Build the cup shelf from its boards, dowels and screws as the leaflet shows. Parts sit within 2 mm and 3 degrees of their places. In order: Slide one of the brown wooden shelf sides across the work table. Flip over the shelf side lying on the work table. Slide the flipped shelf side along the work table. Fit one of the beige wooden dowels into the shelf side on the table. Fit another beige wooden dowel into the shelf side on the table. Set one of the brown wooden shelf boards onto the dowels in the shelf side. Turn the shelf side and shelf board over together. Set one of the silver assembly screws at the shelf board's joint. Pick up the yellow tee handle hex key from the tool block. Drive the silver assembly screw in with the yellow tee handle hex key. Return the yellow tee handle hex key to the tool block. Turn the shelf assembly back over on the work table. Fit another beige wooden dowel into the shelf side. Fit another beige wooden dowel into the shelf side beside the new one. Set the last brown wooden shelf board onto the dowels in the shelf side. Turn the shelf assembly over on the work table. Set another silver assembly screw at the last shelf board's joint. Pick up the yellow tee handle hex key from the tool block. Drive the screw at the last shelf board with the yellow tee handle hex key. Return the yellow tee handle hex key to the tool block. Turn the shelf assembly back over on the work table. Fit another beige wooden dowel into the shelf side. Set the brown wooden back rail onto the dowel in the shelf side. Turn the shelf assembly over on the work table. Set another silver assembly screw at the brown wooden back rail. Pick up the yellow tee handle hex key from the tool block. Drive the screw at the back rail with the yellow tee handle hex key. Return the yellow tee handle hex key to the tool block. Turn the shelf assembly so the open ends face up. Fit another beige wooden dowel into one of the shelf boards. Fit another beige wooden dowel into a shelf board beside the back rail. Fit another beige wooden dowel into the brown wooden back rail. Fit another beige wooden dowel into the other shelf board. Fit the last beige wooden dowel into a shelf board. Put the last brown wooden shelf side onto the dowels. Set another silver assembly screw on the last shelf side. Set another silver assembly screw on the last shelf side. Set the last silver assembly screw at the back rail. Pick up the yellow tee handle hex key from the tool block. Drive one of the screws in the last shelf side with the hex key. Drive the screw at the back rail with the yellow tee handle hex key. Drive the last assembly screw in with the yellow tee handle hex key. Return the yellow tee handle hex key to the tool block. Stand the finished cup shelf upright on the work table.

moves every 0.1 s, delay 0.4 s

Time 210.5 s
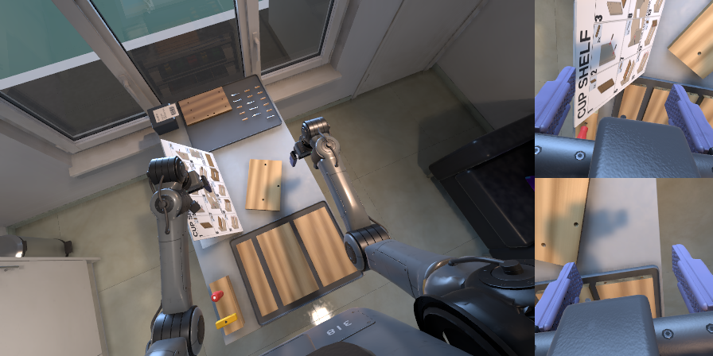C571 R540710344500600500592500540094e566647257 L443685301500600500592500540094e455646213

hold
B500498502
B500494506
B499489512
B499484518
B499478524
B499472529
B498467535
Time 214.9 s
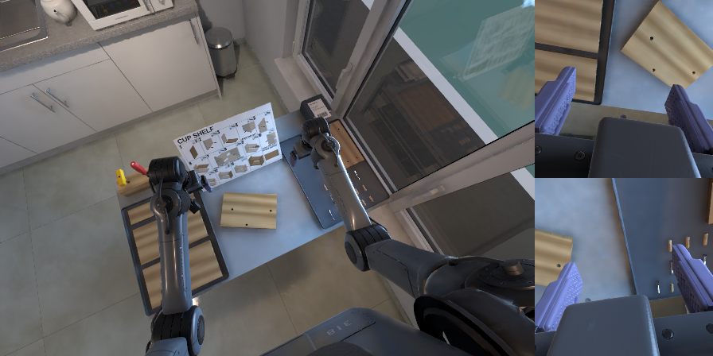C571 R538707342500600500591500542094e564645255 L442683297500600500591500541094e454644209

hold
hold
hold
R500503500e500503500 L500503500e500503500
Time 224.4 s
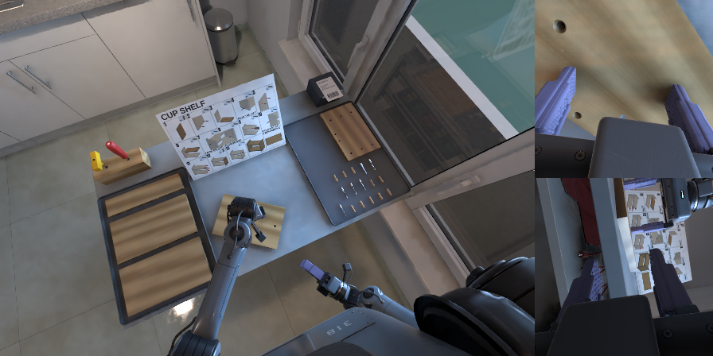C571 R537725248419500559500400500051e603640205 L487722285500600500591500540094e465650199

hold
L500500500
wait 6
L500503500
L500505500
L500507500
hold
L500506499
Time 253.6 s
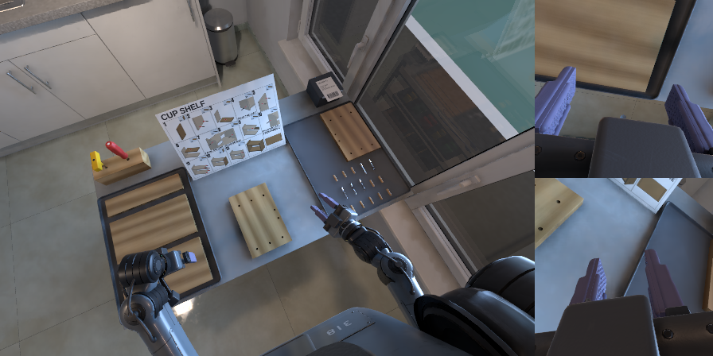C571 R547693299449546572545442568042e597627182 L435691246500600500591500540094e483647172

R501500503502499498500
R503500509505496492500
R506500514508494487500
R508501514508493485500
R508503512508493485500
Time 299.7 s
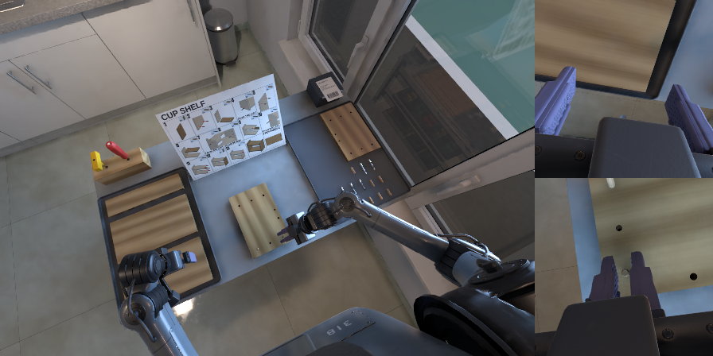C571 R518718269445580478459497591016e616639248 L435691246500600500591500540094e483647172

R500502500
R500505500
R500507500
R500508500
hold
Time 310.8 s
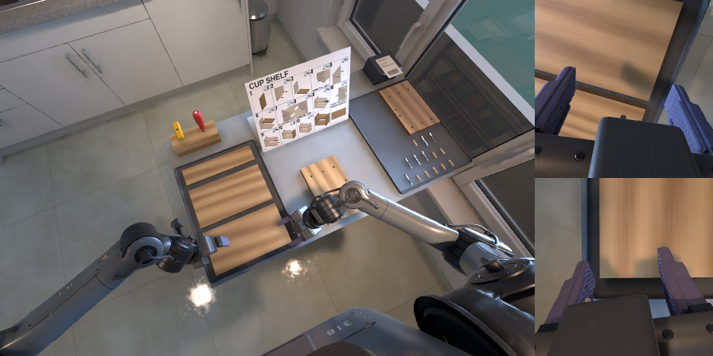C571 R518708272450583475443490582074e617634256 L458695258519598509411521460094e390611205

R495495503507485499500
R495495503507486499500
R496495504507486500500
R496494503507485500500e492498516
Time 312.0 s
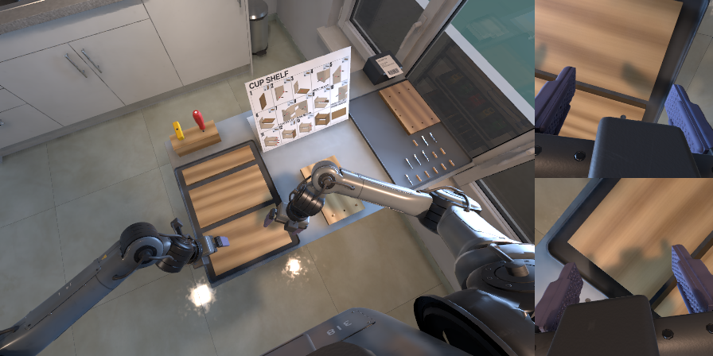C571 R513701276470593478405474518094e605631279 L458695258519598509411521460094e390611205

R496495504508484499500e488489519
R496495504508485499500e488488519
R496495503506487500500e489488517
R497495503505489500500e491488515
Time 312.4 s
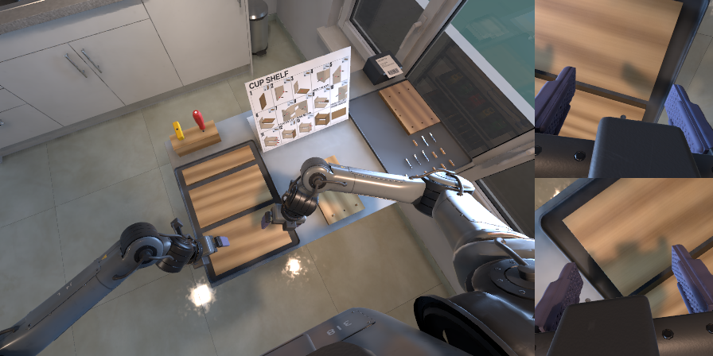C571 R511698278475595483404474493094e601627288 L458695258519598509411521460094e390611205

R498497502504492499500
R498498501503495499500e494493508
R499500500501498500500
hold
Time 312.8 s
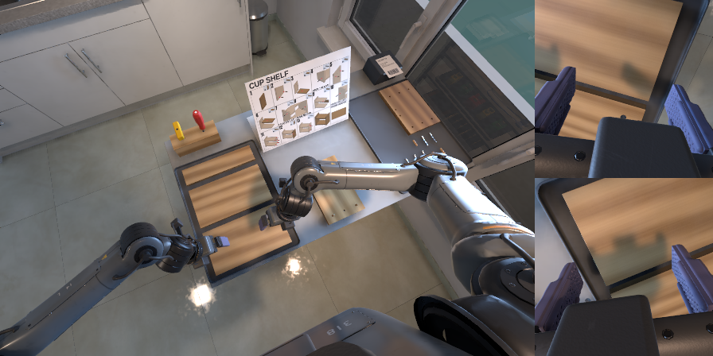C571 R509696280479597489408477469094e595622296 L458695258519598508411521460094e390611205

hold
hold
hold
R500504500e500505501 L500505500e499504502
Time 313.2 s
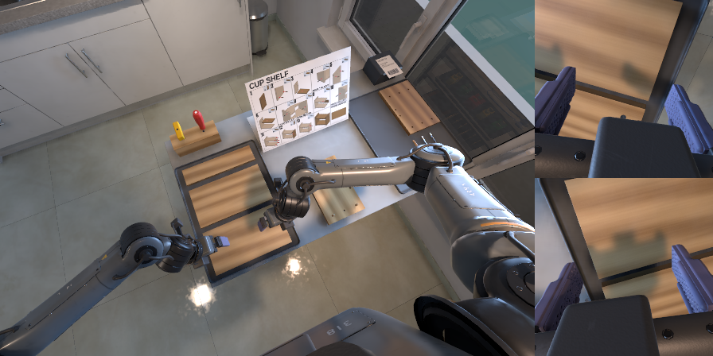C571 R508695280481598492411479460094e593619300 L458695258519598509411521460094e390611205

R500513500e500513501 L500513500e499512502
R500520500e500519500 L500520500e500519501
R500524500e500521499 L500525499e501522500
R500525500e500522499 L500525499e501523499
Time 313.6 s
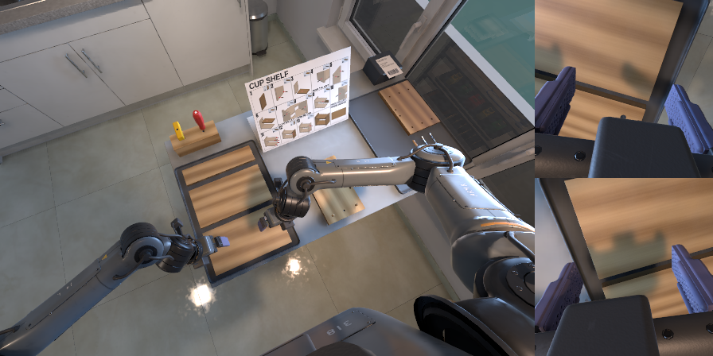C571 R508696280481598492411479460094e593619299 L458696258519598509411521460094e390611205

R500523500e500522499 L500523500e501522500
R500520500e500520500 L500520501e500520501
R500514500e500518502 L500514500e499518501
R500506500 L500506500
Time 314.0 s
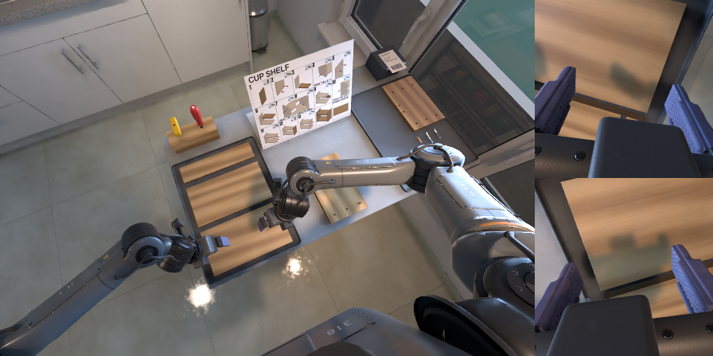C571 R506697280481598492410479461094e591618298 L456698258519598508410521461094e387611206

hold
hold
hold
hold
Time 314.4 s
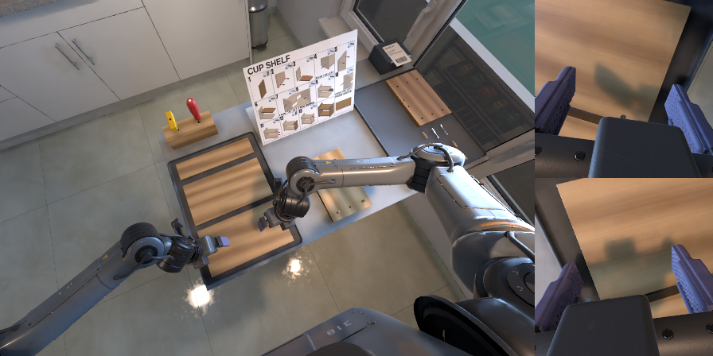C571 R503695278481598492410479461094e589617296 L453695256519598508410521461094e384610204

hold
R500502500 L500502500
R500504499 L501503500
R501505499 L501504499
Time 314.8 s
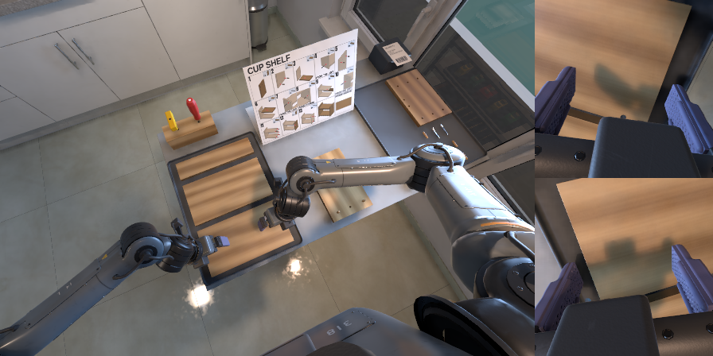C570 R506694280481598492410479461094e591617299 L456694259519598508410521461094e386609207

R501505500 L500505499
R500505500 L500506500
R499505499 L500506500
R500505499 L501505500
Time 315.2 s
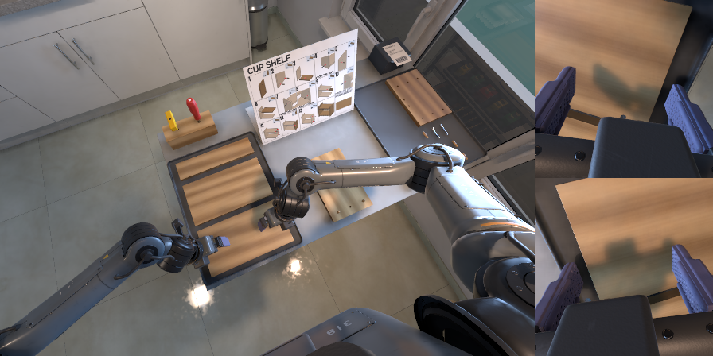C570 R506695280481598492410479462094e591617298 L456695259519598508410521461094e387610207

R500506499 L500505500
R500506500 L500506500
R499505500500499500500 L500506500500501500500
R499505500 L500505500
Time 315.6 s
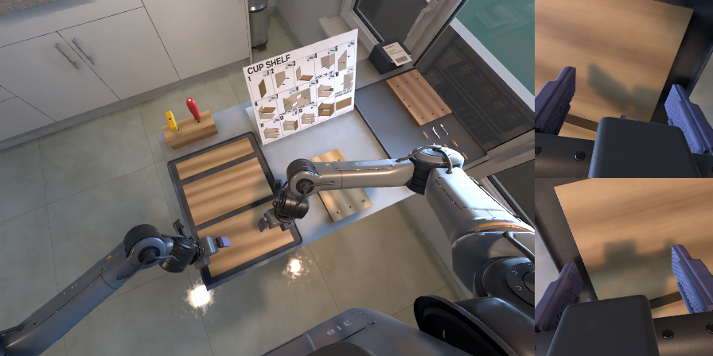C570 R506697280481598492410479461094e591618298 L456697258519598508410521461094e387611206

R500505500 L500504500
R500505499 L500504500
L500503501
R499501500
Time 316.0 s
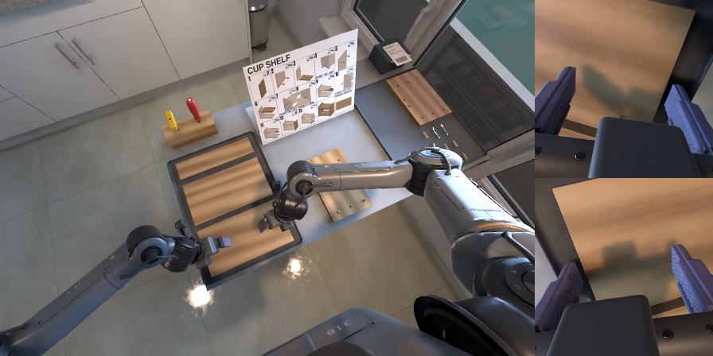C570 R506700280481598492411479461094e591619297 L456700258519598508410521462094e388611206

L500500500
hold
hold
R499500500 L501500501
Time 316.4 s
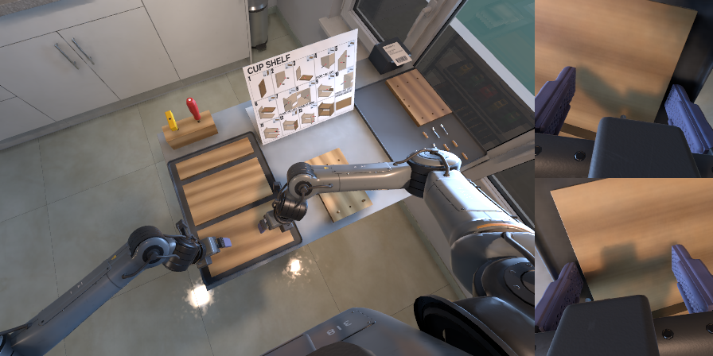C570 R506701280481598492410479461094e591619296 L456701259519598508410521462094e388612206

R497500499 L503500502
R495500498 L505500503
R494500497 L507500503
R493500497500500500500 L508500503
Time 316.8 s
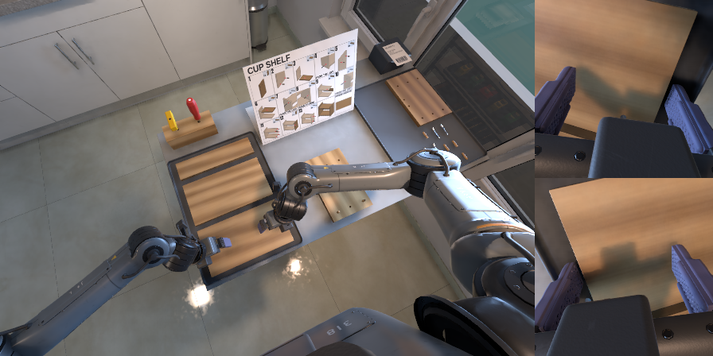C570 R505701280481598492411479461094e591620296 L456701258519598508410521462094e388612206

R492500496 L509500503500500499500
R492499496
hold
hold
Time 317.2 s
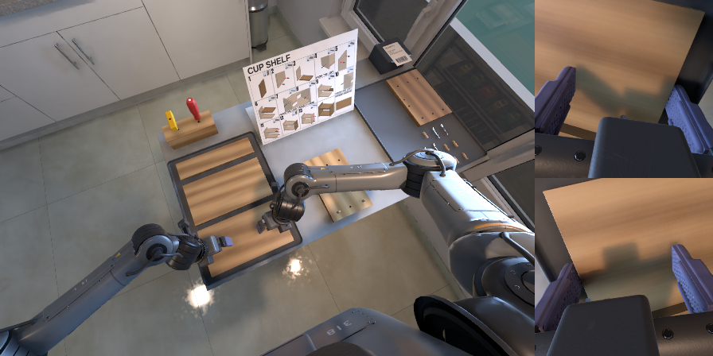C570 R504702279482598492410481461094e589620296 L457702259518598507410519461094e389613208

hold
hold
hold
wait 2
L508498503
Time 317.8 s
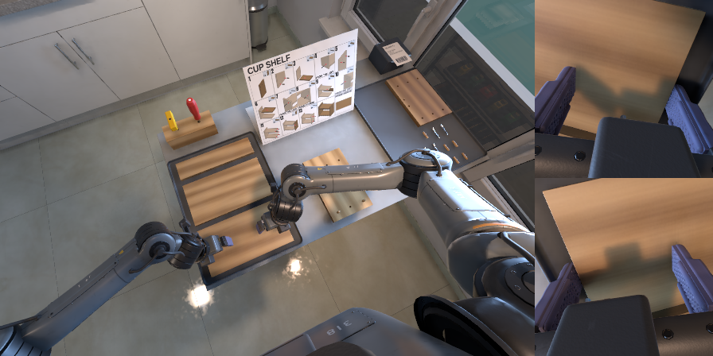C570 R504702279484598493410482461094e587620297 L457702259516599506410517461094e390613209

R492497496 L508497503
R492495496 L509496503
R492493497 L509493503
R492491497 L509491504
R492490497 L508490504
R492490496 L508490504
R492491496 L508491504
R492492497 L509492504
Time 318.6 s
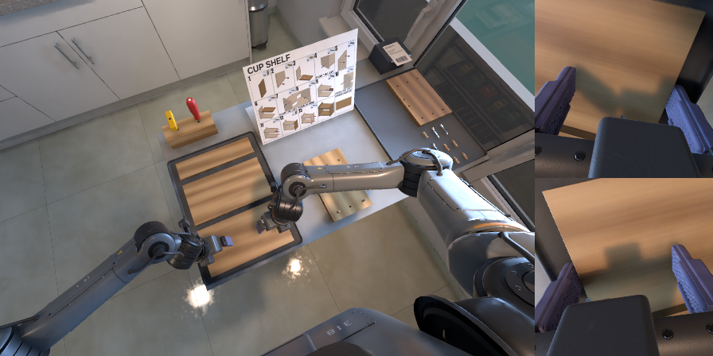C571 R504701279484598493410482461094e587620297 L457700259516599506410517461094e390613209

R492493497 L508493504
hold
L508496503
R492497497
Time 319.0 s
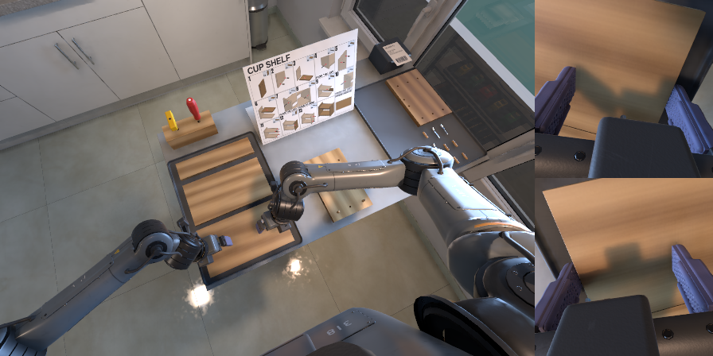C570 R504698279484598493410482461094e587619298 L457698259516599506410517461094e389612210

hold
hold
R491497496 L507498503
R488497495 L504497502
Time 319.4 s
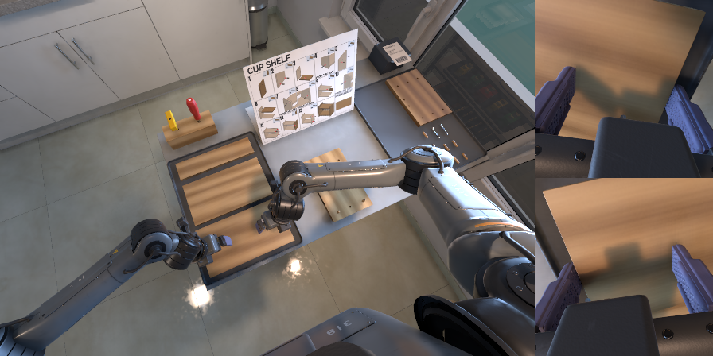C570 R504697279484598493410482461094e587619298 L457697259516598506410517461094e389612210

R484497493 L500497500
R480498491499500504500 L495497498
R477498490 L492496496501500498500
R476498490498500504500 L489496495
R476498490 L487496495501500498500
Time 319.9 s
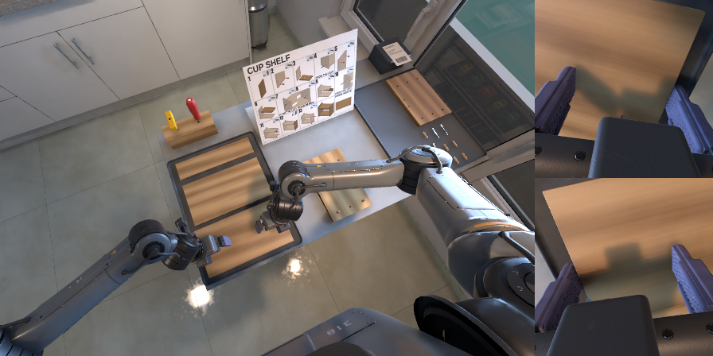C570 R503697279484598493410482461094e586619298 L456696259516598506410517461094e389611209

R477498490498500504500 L486496494500501499500
R478498490 L485497493
R480498491499500503500 L485497493501500499500
R480499491499500503500 L484497493
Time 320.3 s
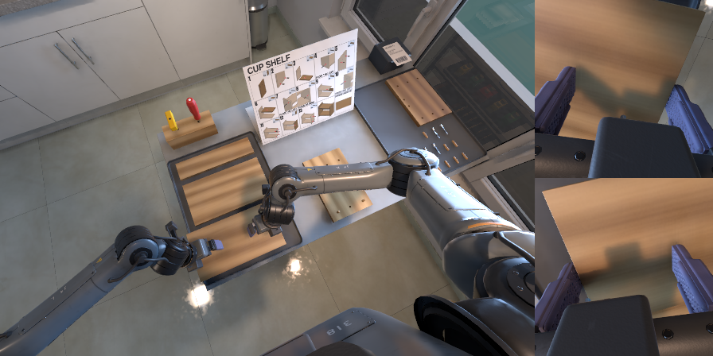C571 R496697276482598492410480461094e581621298 L449696256516599506410517461094e385608204

R481500492499500503500 L483497493500500500500
R482499492 L482497493
R483499493500500502500 L483497493500500500500
R486502494 L485500492499500501500
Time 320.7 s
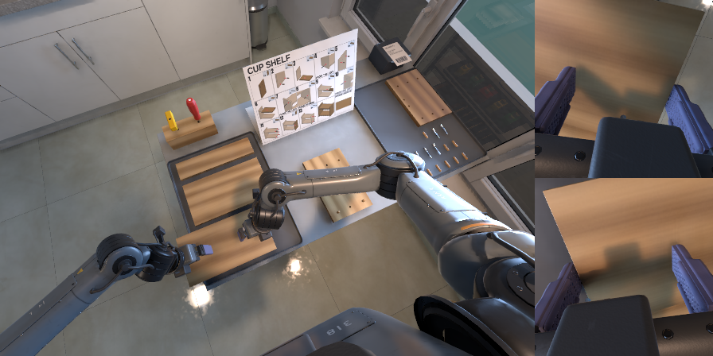C570 R488697272479597491411477461094e575623297 L441695252515599506409516461094e382604198

R490503495 L492502496
R491503496 L499503500
R492503497 L503504501
R491504496499500501500 L505505501
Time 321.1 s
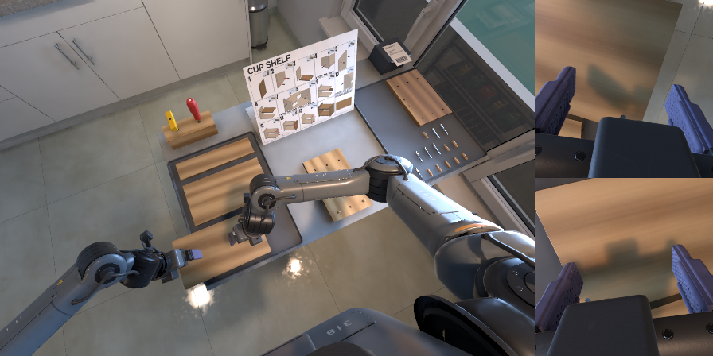C570 R481697269476597490411475461094e569625295 L433694249514599506409515461094e379600192

R492505496 L504505501
R493507496 L503504501
R493508496 L503504501
R492508495 L502503500
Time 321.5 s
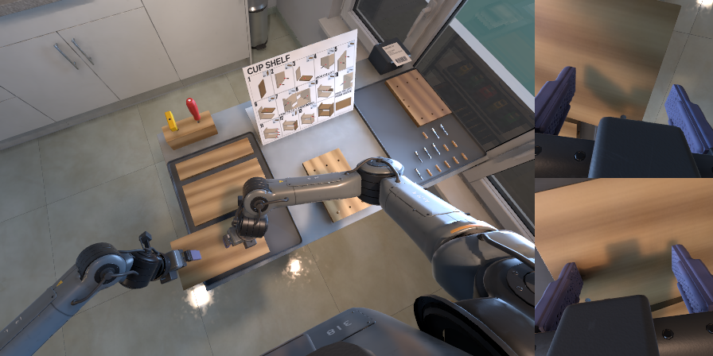C570 R477698267477597491411475461094e564626294 L433696248514599505409515461094e379600191

R491509495 L500502500
R490508494 L501501500
hold
hold
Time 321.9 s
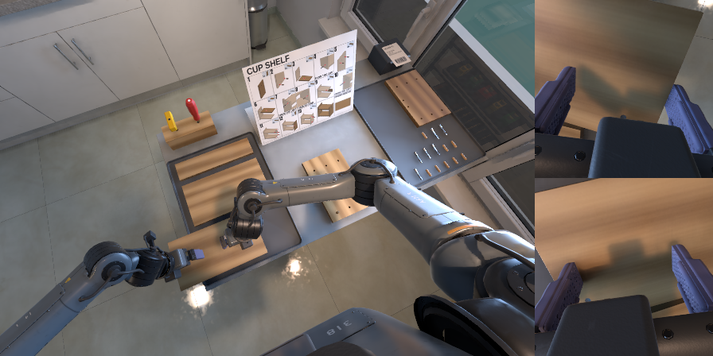C570 R476699267479597491411478461094e561626294 L435698249514599505409515461094e380602193

hold
R492506494 L501499500
R492505495 L500499499
R493502495 L498499499
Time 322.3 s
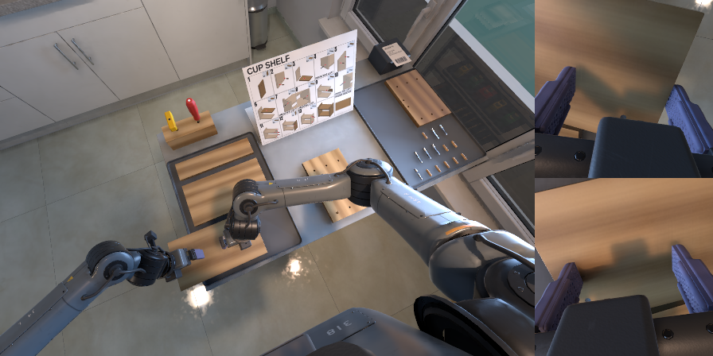C570 R475699267481598492410480461094e558626293 L435698249513599505409513461094e380603193

R495500496 L496499498
R498497497 L494498497
R501494499 L493497497
R503489500 L491495497
R505486502e505492510 L491494496
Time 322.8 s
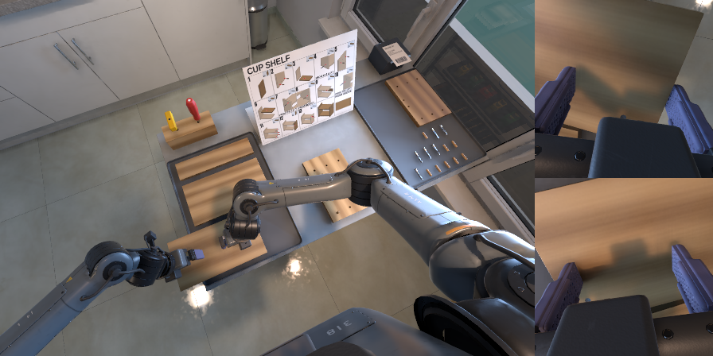C570 R475699267480598492410479461094e559626293 L434698249513599505409514461094e380602193

R506485503e503485516 L492495496
R507485503e501483516 L494496497
R505488503e500486512
R503492501
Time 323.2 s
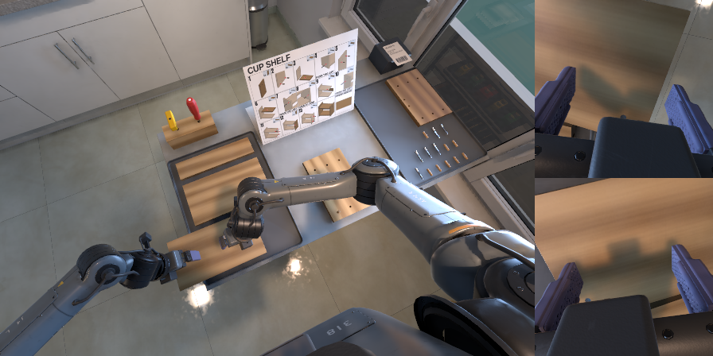C571 R475696266477597490411475462094e562625294 L431697248514599505409515461094e379600190

Re499494504
R500499500
hold
hold
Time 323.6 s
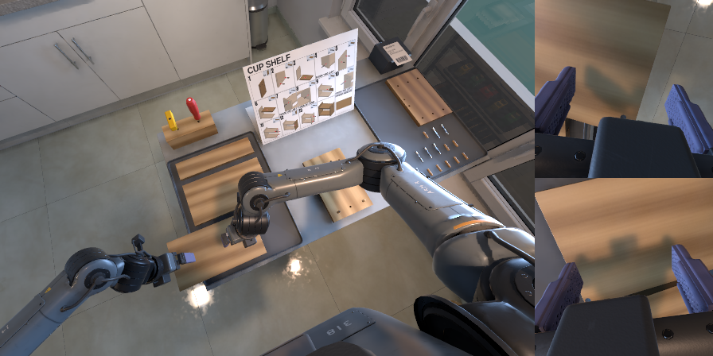C570 R478689267476597490411474462094e563619301 L429694246514599505409515461094e377598188

R502499500501498501500 L500501500501500498500
R505497501502497503500 L500501500502500496500
R508495502503496506500 L500502500503500493500
R510494503505495508500 L500503500504500490500
